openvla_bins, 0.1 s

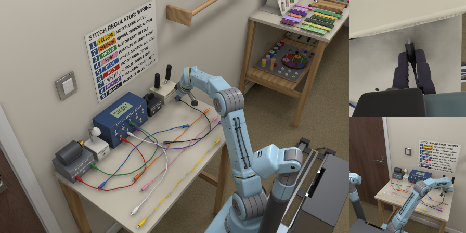R 16 -91 1669, -32 51 80, 60 -55 59, 12. Base. Camera 1939, -1 -74 -67

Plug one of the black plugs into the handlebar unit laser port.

127 127 129 128 128 128 0 128 128 128
